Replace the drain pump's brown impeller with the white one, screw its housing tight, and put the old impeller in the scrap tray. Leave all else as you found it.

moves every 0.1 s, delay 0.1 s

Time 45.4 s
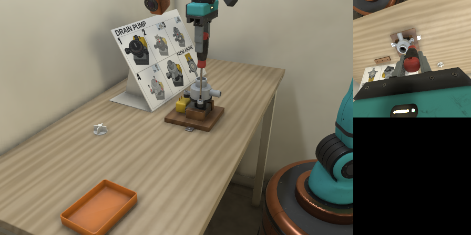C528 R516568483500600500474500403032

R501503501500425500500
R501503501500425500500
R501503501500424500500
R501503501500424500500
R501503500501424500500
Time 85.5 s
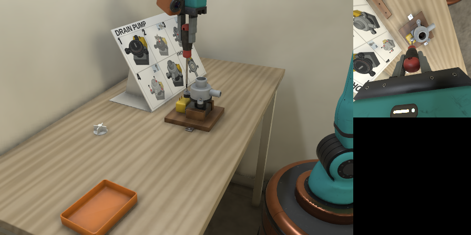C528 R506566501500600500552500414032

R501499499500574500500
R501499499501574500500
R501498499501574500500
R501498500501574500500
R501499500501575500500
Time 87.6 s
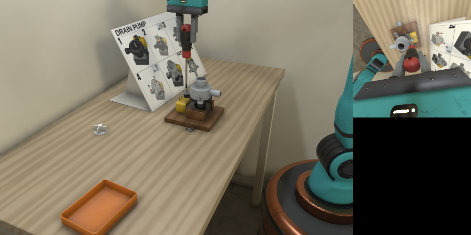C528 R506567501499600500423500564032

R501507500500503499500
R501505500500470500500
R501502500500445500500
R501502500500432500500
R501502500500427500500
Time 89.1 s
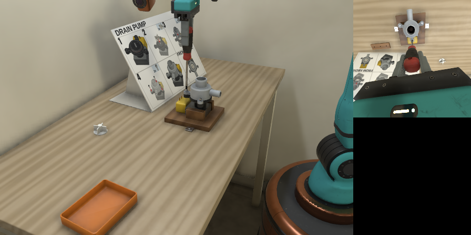C528 R506568501500600500490500400032

R501502501500424500500
R501502501500424500500
R500502501500424500500
R500502501500425500500
R500502500500425500500
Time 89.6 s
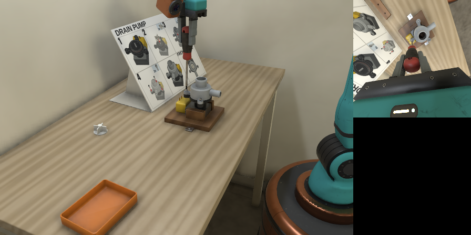C528 R506568501500600500580500440032

R500502500500424500500
R501502500500424500500
R501502500500424500500
R501502500500425500500
R501499500501435500500
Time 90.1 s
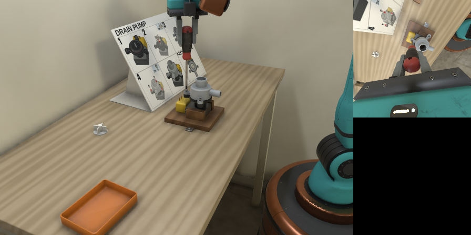C528 R506568501500600500593500537032

R501495499501456500500
R501492499501487500500
R501491500500523500500
R501493500500550500500
R501497500500566500500
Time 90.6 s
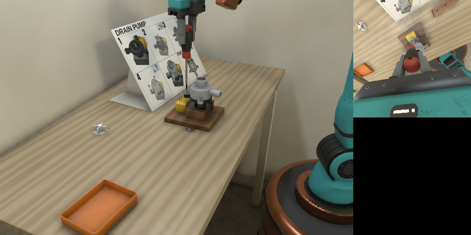C528 R506567501500600500577500564032

R501498500500572500500
R502499500500574501500
R502498501500574501500
R502499500500574501500
R501499500500574501500
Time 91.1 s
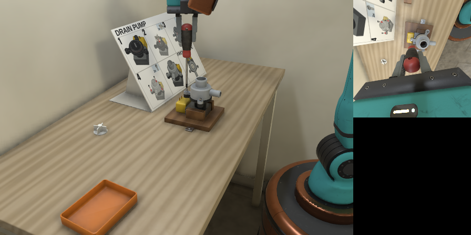C528 R506566501501600501596500471032

R501499500500575501500
R501499500500575501500
R502498500500575501500
R502498500500574501500
R501498500500574500500
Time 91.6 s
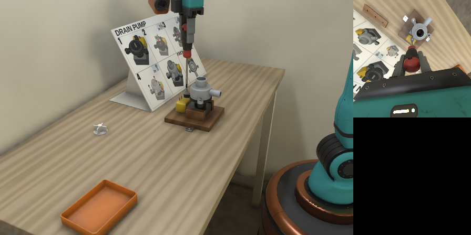C528 R506566501500600500526500403032

R501498500500574500500
R501499499500574500500
R501499499501575500500
R501499499501575500500
R501499500501575500500
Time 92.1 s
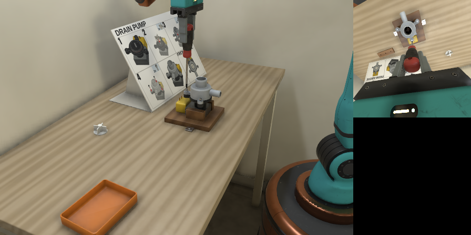C528 R506566501500600499431500428032

R501499500500574500500
R501498500500560500500
R501498500500538499500
hold
hold
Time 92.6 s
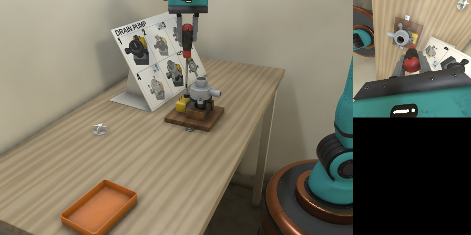C528 R506566501500600499400500501032

hold
hold
R501499500500504500500
R501499500500523500500
R500499500500545500500
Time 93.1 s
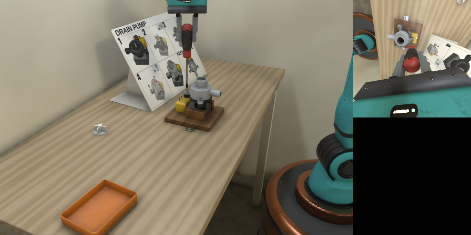C528 R506566501501600499400501505032

R500500500501563500500
R500500500501570500500
R500503500501559500500
R501506500500537500500
R501507500500503500500
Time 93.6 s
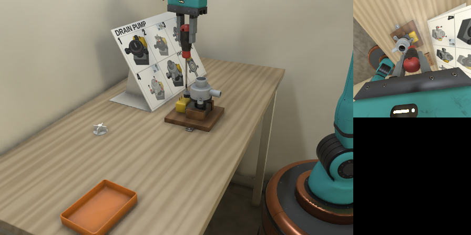C528 R506567501500600500433500575032

R501504500500470500500
R501502500500445500500
R501502500500432500500
R501502500500427500500
R502502500500425500500
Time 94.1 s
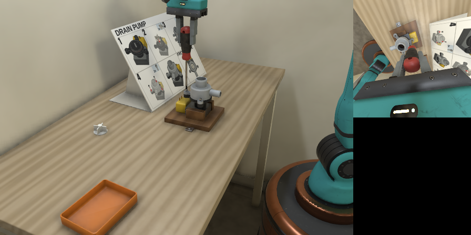C528 R506568501500600500406500535032

R502502501500425500500
R502502501500425501500
R502502501500425500500
R501502501500425500500
R501502501500424500500
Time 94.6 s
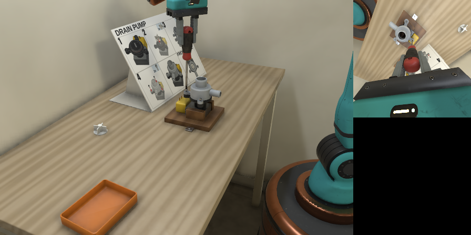C528 R506568501500600500421500439032

R501502501500424500500
R501502501500424501500
R501502501500425501500
R501502501500425500500
R501502501500425500500
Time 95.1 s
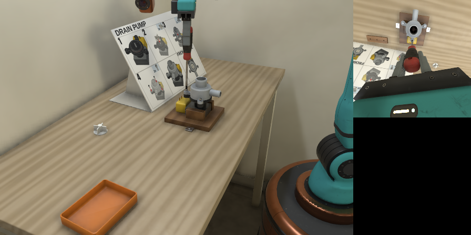C528 R506568501500600500511500401032

R501502501500425500500
R501502501500425500500
R500502501500425500500
R500502501500424500500
R500502500500424500500
